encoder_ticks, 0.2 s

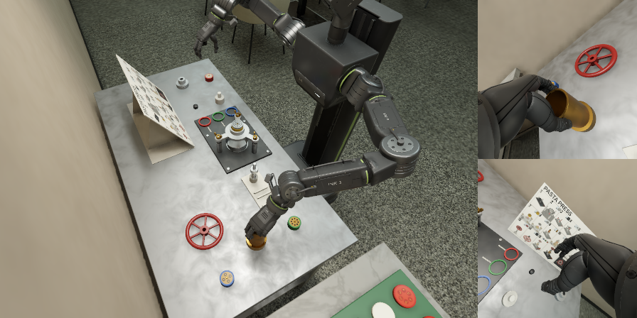R joints 147 77 -119 125 88 -79 48, 439 -297 292, 0 0 -100, 100 -1 0, 58, tips 12 4 105, 20 75 106, 5 75 106, -8 34 55, -18 33 50. L joints 108 63 -119 89 72 -48 46, 603 389 105, 0 0 -100, -99 -17 0, 48, tips 13 -9 105, 20 -70 106, 5 -70 105, -8 -35 48, -18 -34 43. Torso joints 591. Base. Camera 816 653 916, -29 -53 -80, -88 48 0
3720,2919,692,3475,3048,1144,2599,58,12,4,105,20,75,106,5,75,106,-8,34,55,-18,33,50,3272,2762,691,3064,2867,1507,2571,48,13,-9,105,20,-70,106,5,-70,105,-8,-35,48,-18,-34,43,591,0,0,2048

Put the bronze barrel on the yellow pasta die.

3722,2922,693,3477,3048,1143,2599,59,12,4,105,20,74,106,5,75,106,-8,34,55,-18,33,50,3292,2767,701,3069,2880,1482,2557,33,16,-46,95,18,-51,103,5,-51,100,-8,-35,47,-18,-34,43,591,0,0,2048
